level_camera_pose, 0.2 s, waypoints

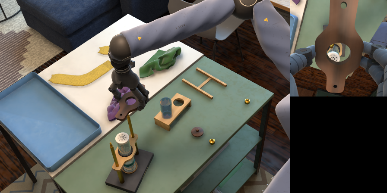R -196 1183 1067, 1 100 0, 91 -1 -42, 77, tips 0 -51 176, 15 48 178, -15 47 178. Camera 1576, -8 73 67, 99 11 0
R451796517501600500591499458077t500500500i500500500m500500500

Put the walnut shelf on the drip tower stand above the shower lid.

R444797507501600500592499461062t500524496i500478497m500479497
